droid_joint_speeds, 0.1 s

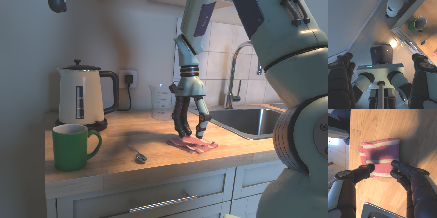R joints -6 24 -67 104 -11 69 -46, 337 -596 40, -16 10 -98, 82 -54 -18, 42, tips 0 -32 177, 15 32 179, -15 33 179. L joints -47 25 -1 73 -53 118 96, 449 -42 356, 0 0 -100, 0 -100 0, 152, tips 0 92 177, 15 -91 178, -15 -91 178. Torso joints 485. Camera 160 179 290, 33 -92 -23, -93 -35 6

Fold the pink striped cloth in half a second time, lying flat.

[-0.55, -0.50, -0.25, 0.49, -0.27, -0.55, 0.10, 0.61, 0.000, -0.015, 0.000, 0.000, 0.000, 0.000, 0.000, 0.000, 0.000, 0.00, 0.01, 0.00, -0.01, 0.00, 0.01, 0.00, 0.00, 0.000, 0.000, 0.000, 0.000, 0.000, 0.000, 0.000, 0.000, 0.000, 0.000]
